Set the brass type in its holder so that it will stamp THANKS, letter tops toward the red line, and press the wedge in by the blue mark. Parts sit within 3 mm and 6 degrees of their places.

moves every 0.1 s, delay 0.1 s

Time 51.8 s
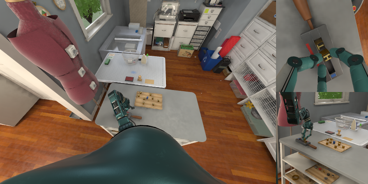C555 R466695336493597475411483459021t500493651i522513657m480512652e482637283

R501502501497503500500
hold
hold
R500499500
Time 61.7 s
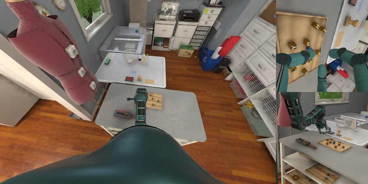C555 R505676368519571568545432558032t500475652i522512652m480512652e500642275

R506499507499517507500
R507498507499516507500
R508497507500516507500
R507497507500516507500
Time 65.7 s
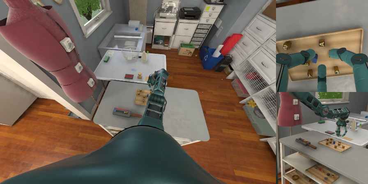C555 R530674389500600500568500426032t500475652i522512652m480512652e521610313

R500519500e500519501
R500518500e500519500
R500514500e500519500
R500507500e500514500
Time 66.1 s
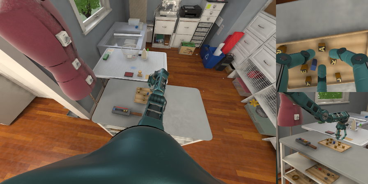C555 R530674389500600500568500426032t500475652i522512652m480512652e521609313

hold
hold
hold
hold
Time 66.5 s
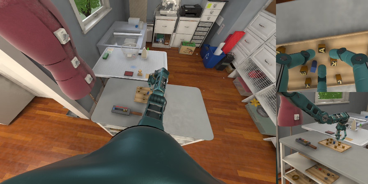C555 R530672389500600500568500426032t500475652i522512652m480512652e521610313

R499504499
R499507499
R499509499499500501500
R499509499
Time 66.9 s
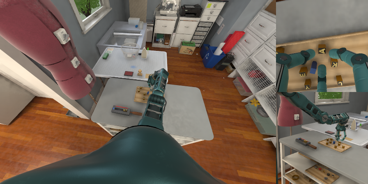C555 R530674389500600500568500426032t500475652i522512652m480512652e521610313

R500509499
R501509500
R501507500
R501506500
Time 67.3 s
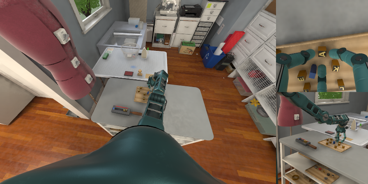C555 R530678389499600500568500426032t500475652i522512652m480512652e521609314

R500505500
R500503500
hold
hold
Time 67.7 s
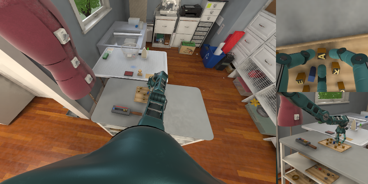C555 R530680388499600499568500426032t500475652i522512652m480512652e522608315

hold
Rt500504501i497498500
hold
Rt500504501i497498501
Rt500506499i497498500
Rt500505499i497498500
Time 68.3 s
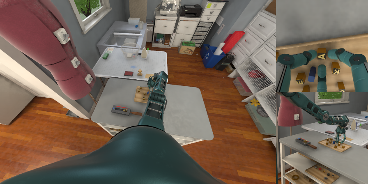C555 R530680388499600500568500426028t500479653i519511653m480512652e522608315

Ri497498500
Rt500503499
Rt500504499i497498500
Ri497498500
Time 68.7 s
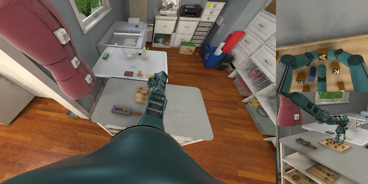C555 R530680389499600500568500426024t500483653i517510654m480512652e522608315

Rt500505499i497498500
Ri497498500
Ri497498500
R500500500
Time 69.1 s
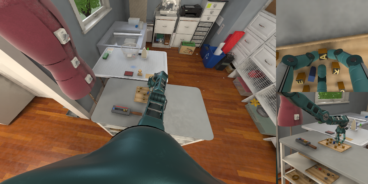C555 R530680389500600500568500426023t500485653i518510655m480512652e522608315

R500496500e500496500
R500489500e500489500
R500481500e500483499
R500474500e499482498
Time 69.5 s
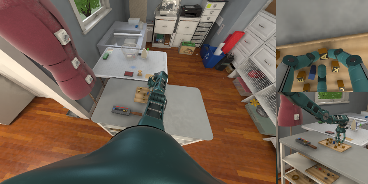C555 R530679388499600499568500426023t500486653i519511656m480512652e522607314

R500475499e499482499
R500478499e500481499
R500480500e500480500
R500481501e500480500
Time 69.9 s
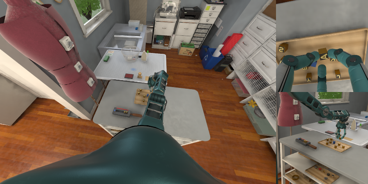C555 R530678388499600500568500426023t500486653i519511656m480512652e521609314

R500482500e500480500
R500483500e500479500
R500487500e500478502
hold
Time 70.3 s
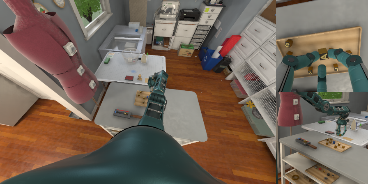C555 R530678389500600500568500426023t500486653i519511656m480512652e522609314

hold
hold
hold
hold
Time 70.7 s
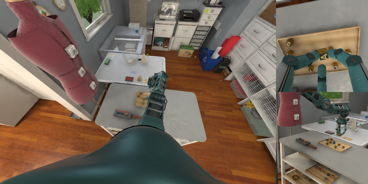C555 R530680389499600499568500426023t500486653i519511656m480512652e522608315

R496499497502494496500
R492498494504488491500
R490499492504486490500
R491498492504485490500
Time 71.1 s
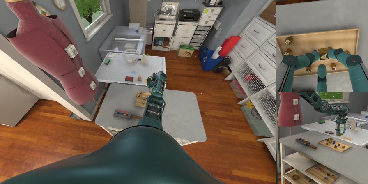C555 R528679387506600503574498433023t500486653i519511656m480512652e519614311

R491499493504485490500
R491500493503486490500
R491500493503486491500
R491499494504485491500
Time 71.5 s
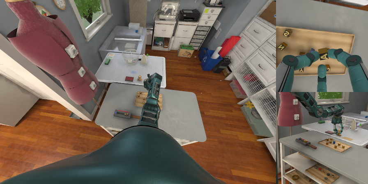C555 R525679385519597512586489450023t500486653i519511656m480512652e513622305

R491499494504485491500
R492500493503485491500
R492500492503485491500
R491500493503485491500
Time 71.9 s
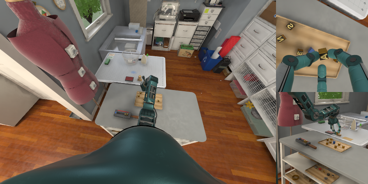C555 R522678382529593523593479470023t500486653i519511656m480512652e509628299

R491500493503485491500
R491500493503485491500
R492500493503485492500
R492500492503485492500
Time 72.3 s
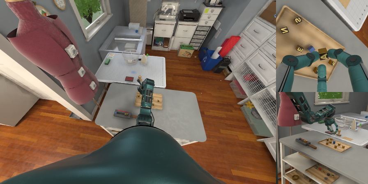C555 R518678379534587535594467491023t500486653i519511656m480512652e505633293

R492500492503485491500
R492501493503485491500
R492501493503485492500
R491500493503485492500
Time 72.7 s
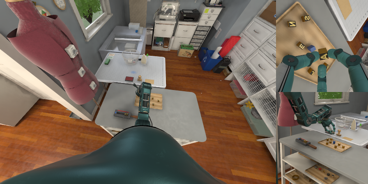C555 R514678376535580548589455510023t500486653i519511656m480512652e503637286

R492500493503485492500
R493500493502484492500
R493500493502484492500
R492501493502485492500
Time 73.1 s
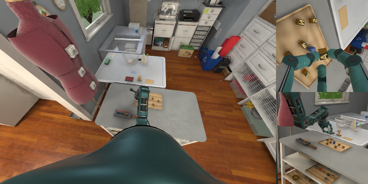C555 R511678373532574559578444528023t500486653i519511656m480512652e501640280

R492500493503485492500
R492500493503484492500
R492501492502484492500
R492501493502484492500
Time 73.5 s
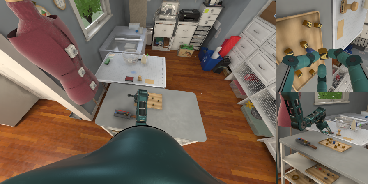C555 R507678371525568569562434543023t500486653i519511656m480512652e500642274

R492501493501484492500
R492501493501484492500
R493501493502485492500
R493500494502485493500
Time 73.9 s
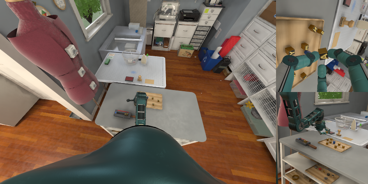C555 R503679368515564576541426554023t500486653i519511656m480512652e500644269

R493501494501484492500
R493501494501484492500
R493501493501484492500
R492501493501484493500
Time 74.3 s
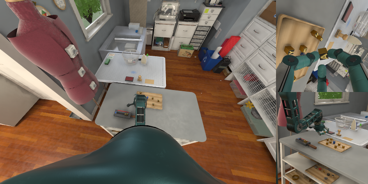C555 R500679365504561580518421559023t500486653i519511656m480512652e499645265

R492501494501484492500
R492501494500484492500
R493501494500485492500
R493502494500485492500
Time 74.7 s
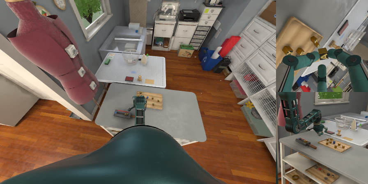C555 R496679362491560579493420560023t500486653i519511656m480512652e499645262

R492502493500484492500
R492501493500484493500
R493501494500484493500
R493501494500484492500
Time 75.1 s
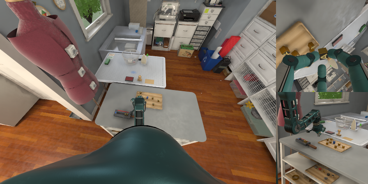C555 R492680359479562576470422555023t500486653i519511656m480512652e499646261

R492501494499484492500
R492501493499484492500
R492501494499484492500
R492502494499485492500
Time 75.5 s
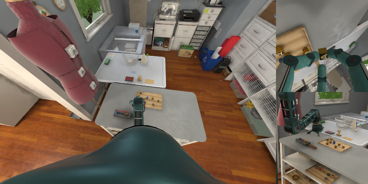C555 R488681355468566568446428544023t500486653i519511656m480512652e498646260

R492501494499485492500
R491501494499484492500
R491501494499484492500
R492502494498485492500
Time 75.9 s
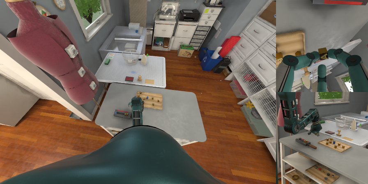C555 R484682353461572558428437530023t500486653i519511656m480512652e498646261

R492502494498485491500
R491502493498484491500
R491502493498484492500
R491503494498485492500
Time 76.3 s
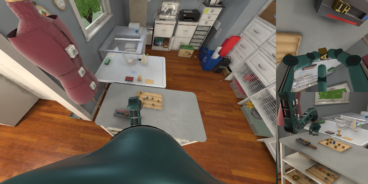C555 R481683350459578547417447515023t500486653i519511656m480512652e497646262

R491503494498485491500
R490502494498485491500
R490503494497485491500
R491503493497485491500
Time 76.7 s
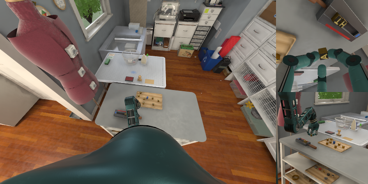C555 R477684347460585535409459496023t500486653i519511656m480512652e496645263

R491503494497485491500
R490503495497485491500
R490503494496485491500
R490503493496485491500
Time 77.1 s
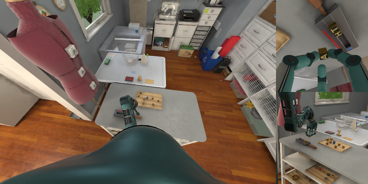C555 R473686344466591522407471476023t500486653i519511656m480512652e494645265

R490503493497486491500
R490503494497486490500
R489504494496486490500
R489504493495486490500
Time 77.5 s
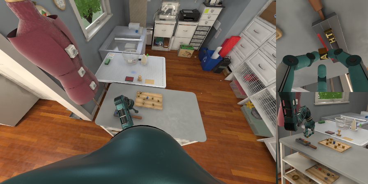C555 R468688340476596511411483457023t500486653i519511656m480512652e491644267

R489504493496486490500
R490504494496486490500
R490504493495486490500
R491504493496488491500
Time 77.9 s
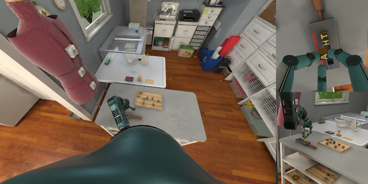C555 R464690337490600500421493440023t500486653i519511656m480512652e487643269

R494502496498493495500
hold
hold
hold
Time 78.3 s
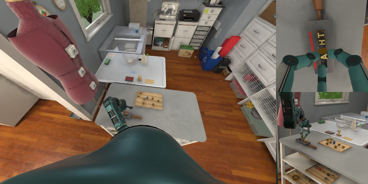C555 R462691335499600496428497431023t500486653i519511656m480512652e484642270

hold
hold
hold
R500502500498501501500
R500505500497502502500
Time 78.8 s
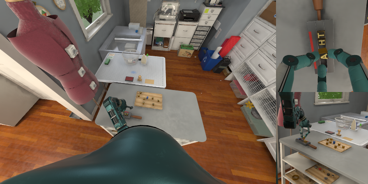C555 R462691335499600496428496431023t500486653i519511656m480512652e484642270

R501505501496502502500
R501505502496502502500
R500505502497502502500
R500504501498502502500
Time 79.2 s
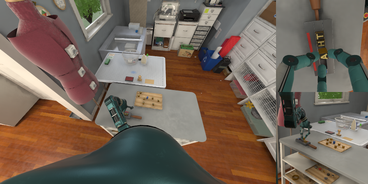C555 R462693335496599490426490434023t500486653i519511656m480512652e484642272

R501503500498502502500
R501502500498501502500
R500501500
hold
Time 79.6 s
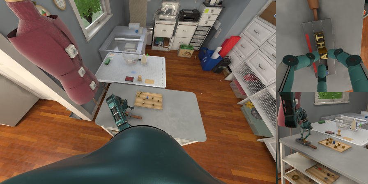C555 R462695335492599487425486436023t500486653i519511656m480512652e484641274

hold
R500500501
R500501502
hold
R500501501
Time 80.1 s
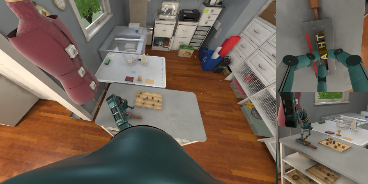C555 R462695336492599487425486436023t500486653i519511656m480512652e484641274

hold
hold
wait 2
R500500499
hold
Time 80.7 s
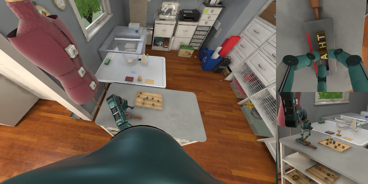C555 R462695336492599487425486436023t500486653i519511656m480512652e484641274

hold
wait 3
R500501500
R500502500
R500502500
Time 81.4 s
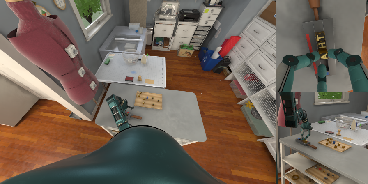C555 R462696336492599487425486436023t500486653i519511656m480512652e484641274

R500503500
R500503500
R501503499
R501502499
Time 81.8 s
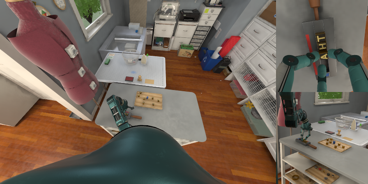C555 R462697336492599487425486436023t500486653i519511656m480512652e484641274

R501502500
hold
hold
hold
R501499500
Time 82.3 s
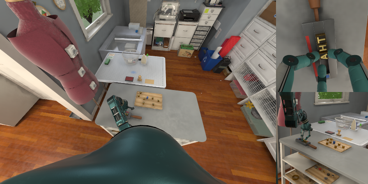C555 R462698336492599487425486436023t500486653i519511656m480512652e484641274

R502499499
R502500499
R502500499
hold
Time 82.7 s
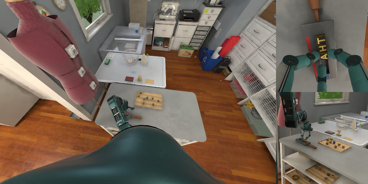C555 R463697336492599487425486436023t500486653i519511656m480512652e485641273

R502500500
hold
hold
hold
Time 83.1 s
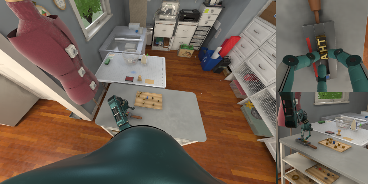C555 R463698335492599487425486436023t500486652i519511656m480512652e485641273

Rt500496499i504502500
Ri503502499
Rt500496499
Rt500494500i503502499
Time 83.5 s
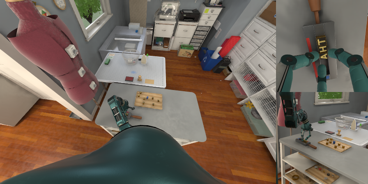C555 R464698335492599487425486436026t500483652i521512656m480512652e485641273

Rt500495501
Rt500497501i503502499
Ri503502499
Ri503502499
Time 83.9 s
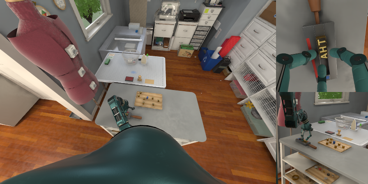C555 R464698335492599487425486436032t500478652i523513654m480512652e485641273

Ri501501499
Ri500500499
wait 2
R499498500
R499496499
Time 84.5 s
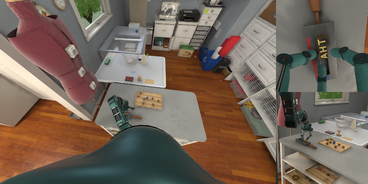C555 R463698335492599487425486436033t500478652i525514653m480512652e485641273

R499493500
R500491500
R500488501
R500487501
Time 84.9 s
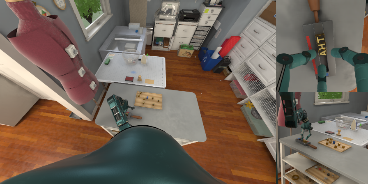C555 R463694335492599487425486436033t500478652i525514653m480512652e485641273

R499491501
hold
hold
hold
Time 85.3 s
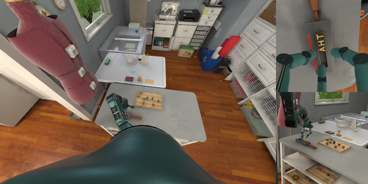C555 R463691336492599487425486436033t500478652i525514653m480512652e484641274

R505498507500502499500t500498500i496498500
R510495514501505499500
R514494521501506499500
R517494525501507498500
